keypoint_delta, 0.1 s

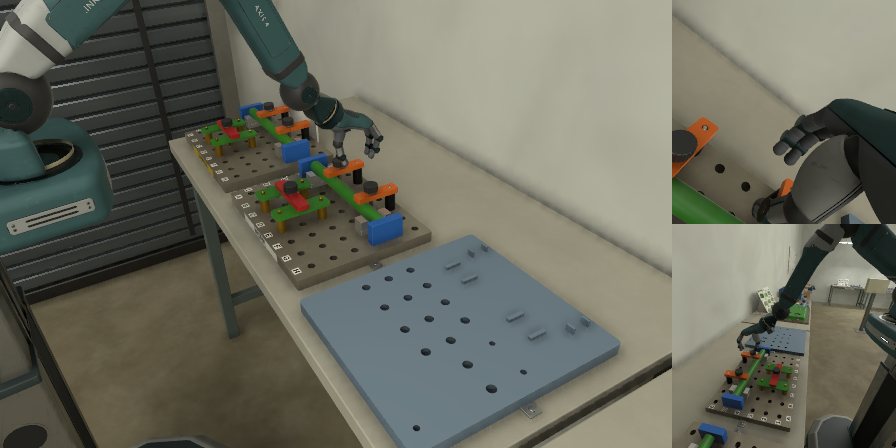R 17 527 1088, 6 99 15, 88 -12 45, 47, tips 14 16 124, 23 77 125, 6 77 125. Base. Camera 1529, -3 54 84, 100 6 0

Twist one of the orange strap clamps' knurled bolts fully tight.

R488499522510501473508499494t500500500i500501501m500501500 B500500500
